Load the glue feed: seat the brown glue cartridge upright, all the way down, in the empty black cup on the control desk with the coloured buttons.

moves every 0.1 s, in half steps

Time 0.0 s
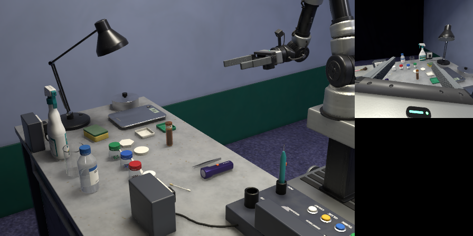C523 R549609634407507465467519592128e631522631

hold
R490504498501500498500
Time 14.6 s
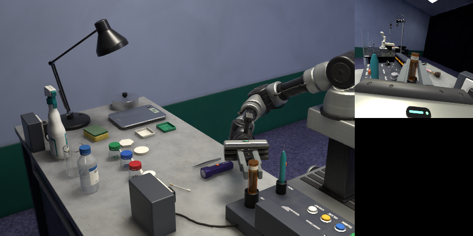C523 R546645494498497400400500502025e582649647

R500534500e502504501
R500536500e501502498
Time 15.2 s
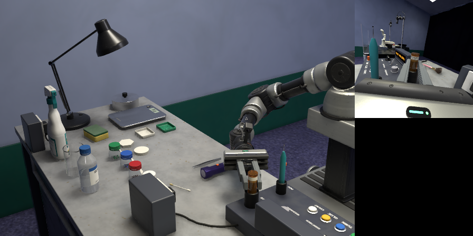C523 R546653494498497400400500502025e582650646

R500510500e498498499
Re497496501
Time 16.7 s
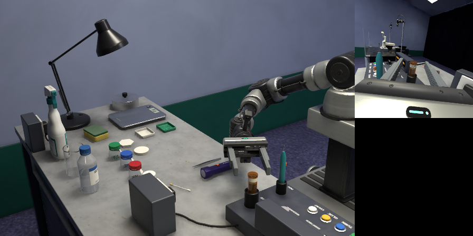C523 R546644499497497400400500503075e583644651

R502416560e523454552
R503428554e523462543
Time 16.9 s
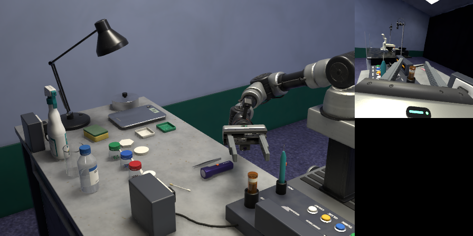C523 R546637505497498400400500503075e585639656

R502450540500500500500e520476530
R500470526e514486519
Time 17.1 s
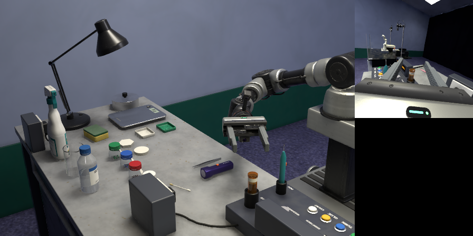C523 R547631509497498400400500503075e586637659

R501484513
hold
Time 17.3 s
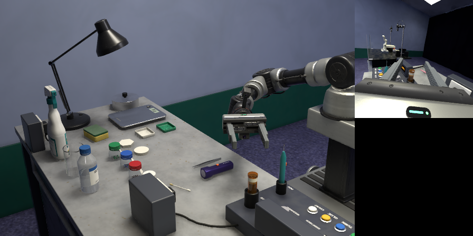C523 R547630510497498400400500503075e587636661

hold
hold
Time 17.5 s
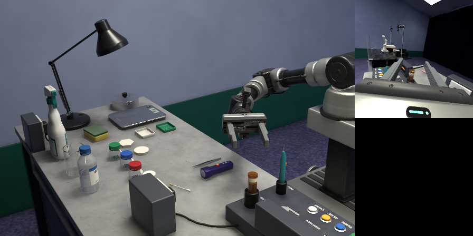C523 R547629511497498400400500503075e587636661

hold
hold
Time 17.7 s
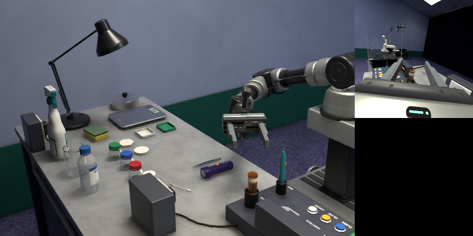C523 R547629511497498400400500503075e587636661

hold
hold
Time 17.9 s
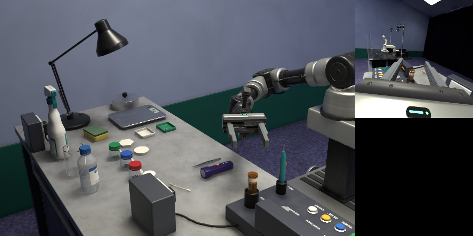C523 R547629511497497400400500503075e587636661

hold
hold
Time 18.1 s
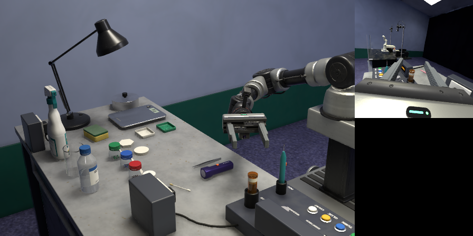C523 R547629511497497400400500503075e587636661

done
